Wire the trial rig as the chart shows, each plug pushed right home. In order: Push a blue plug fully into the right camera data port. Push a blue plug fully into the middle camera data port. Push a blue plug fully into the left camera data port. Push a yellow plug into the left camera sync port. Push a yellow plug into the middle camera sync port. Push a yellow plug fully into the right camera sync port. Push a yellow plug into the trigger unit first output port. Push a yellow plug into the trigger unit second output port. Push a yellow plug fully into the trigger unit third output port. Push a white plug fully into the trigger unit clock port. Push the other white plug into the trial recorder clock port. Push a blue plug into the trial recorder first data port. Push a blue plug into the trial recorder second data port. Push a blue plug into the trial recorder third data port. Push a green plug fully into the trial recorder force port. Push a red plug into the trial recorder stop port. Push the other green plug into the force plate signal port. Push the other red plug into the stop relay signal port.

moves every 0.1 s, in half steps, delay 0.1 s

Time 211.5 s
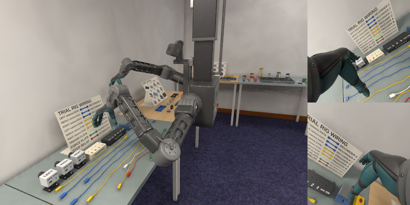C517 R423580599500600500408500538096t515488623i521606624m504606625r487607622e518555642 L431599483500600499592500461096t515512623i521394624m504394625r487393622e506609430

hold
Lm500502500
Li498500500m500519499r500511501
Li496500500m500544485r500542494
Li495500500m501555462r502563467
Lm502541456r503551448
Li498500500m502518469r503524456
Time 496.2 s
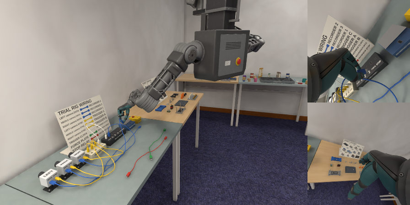C517 R603510677500600500439500579096t515488623i521606624m504606625r487607622e697506644 L432631577480591463591502458005t517467624i515439625m506455562r490457556e485570495

L446514484466498515500
L448516484463498516500
L450520485465500517500
L454526485468500515500t500492498i501509497
L468540489477500511500t500490497i502510496
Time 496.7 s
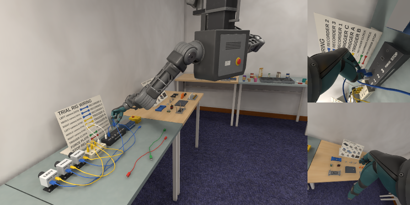C517 R603510677500600500439500579096t515488623i521606624m504606625r487607622e697506644 L418634572470572437591502458005t517467624i515439625m506455562r490457556e483571508

L479552493484500507500t500489497i502512496
L491550496t500486496i502513496
L498536500t500484495i502515495
L500520500t500487496i502513496
Lt500493498i501508498
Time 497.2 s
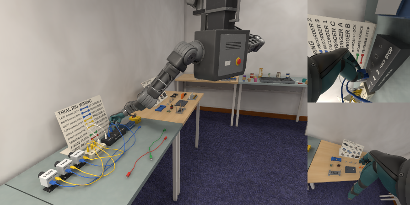C517 R603510677500600500439500579096t515488623i521606624m504606625r487607622e697506644 L414644570467564430591501458004t517466624i515439625m506455562r490457556e485573518

L500500500t500494498i501507498
hold
hold
hold
L500504502493504503500
L502508502487510503500
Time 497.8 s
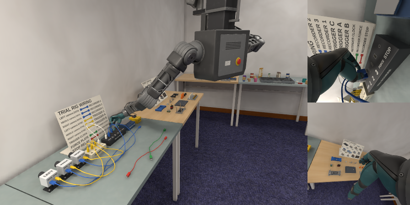C517 R603510677500600500439500579096t515488623i521606624m504606625r487607622e697506644 L414645570467564431591502458005t517467624i515439625m506455562r490457556e485573518

L503510503489508504500
L502510500
L500510498
L500510500
L500506500
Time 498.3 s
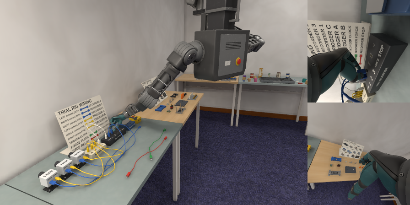C517 R603510677500600500439500579096t515488623i521606624m504606625r487607622e697506644 L414647571462559428589501454005t517467624i515439625m506455562r490457556e486574520

Lt500492498i501509498
Lt501490497i501510497
Lt502489497i502512496
Lt502487496i502514495
Lt502485495i502515494
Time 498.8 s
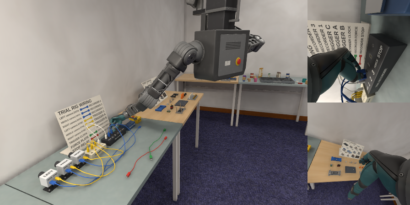C517 R603510677500600500439500579096t515488623i521606624m504606625r487607622e697506644 L414647571462559428589501454004t516467624i515439625m506455562r490457556e486574521

Lt502483494i503517494
hold
hold
L501504496502498500500t503473489i505527488m500500501
L501506496504496501500t505463480i508537478
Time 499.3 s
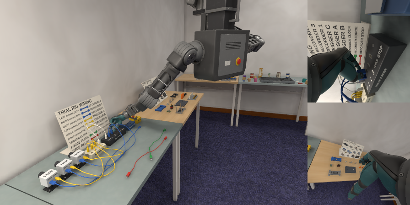C517 R603510677500600500439500579096t515488623i521606624m504606625r487607622e697506644 L414647571462559428589501454004t516466624i516440625m506455562r490457556e486574520

L503508497t505462480i508537478
L505510497t506462479i508538477
L505514495e498498502
L506516493500500500500i509539477
L506516491
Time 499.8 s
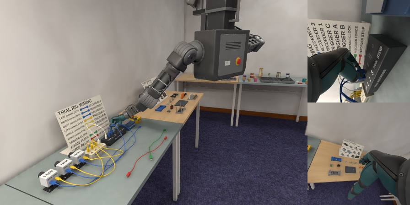C517 R602510677500600500439500579096t515488623i521606624m504606625r487607622e697506644 L414648571463560429590503456002t516464623i516439625m506455563r490457556e487574521

L508516492
L508518492
L506520491t508465481i509541476m500500499
hold
L508518492
